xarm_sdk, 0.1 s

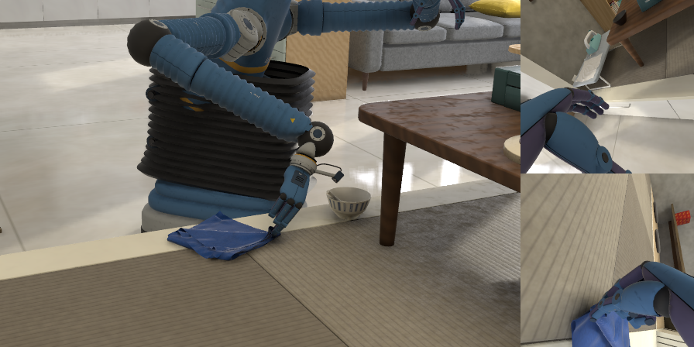R 477 -887 33, -46 -8 -89, 26 -96 -5, 0, tips 17 35 144, 15 50 143, 7 35 73, -9 33 63. L 703 -28 426, 0 0 -100, -100 0 0, 116, tips 15 27 139, 23 -111 142, 6 -111 142, -10 -112 137. Camera 993 -2520 749, -31 90 -32, 94 33 2
right.set_servo_cartesian([476.9, -886.8, 32.8, -176.7, 27.5, 16.5])
right.set_gripper_position(0)
right.move_thumb(16.7, 34.9, 143.8)
right.move_index(15.3, 50.2, 143.3)
right.move_middle(6.8, 34.9, 73.0)
right.move_ring(-8.9, 33.4, 62.9)
left.set_servo_cartesian([703.1, -27.9, 426.3, 179.9, -0.1, -90.0])
left.set_gripper_position(850)
left.move_thumb(15.2, 26.8, 138.8)
left.move_index(23.0, -110.9, 142.2)
left.move_middle(6.0, -110.9, 142.1)
left.move_ring(-10.5, -111.6, 137.4)

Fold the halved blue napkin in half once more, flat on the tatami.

right.set_servo_cartesian([476.9, -879.0, 25.7, -176.5, 27.1, 14.8])
right.move_thumb(15.4, 40.1, 143.5)
right.move_index(16.0, 44.0, 141.0)
right.move_middle(7.4, 34.9, 72.6)
right.move_ring(-8.9, 33.3, 62.4)
left.set_servo_cartesian([703.1, -27.8, 426.2, 179.9, -0.1, -89.9])
